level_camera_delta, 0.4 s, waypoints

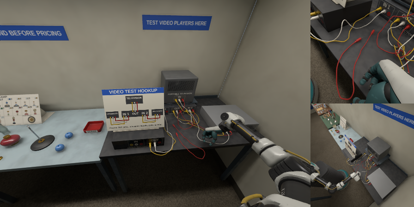R 360 611 440, -19 89 -41, -54 25 80, 17, tips 15 24 124, 15 69 125, 7 44 74, -10 40 66, -22 39 60. Base. Head -21 32. Camera 688, 0 56 83, 100 -1 0

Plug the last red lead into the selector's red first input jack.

R499499501501498500498t500503500i500498500m500500500l500500500
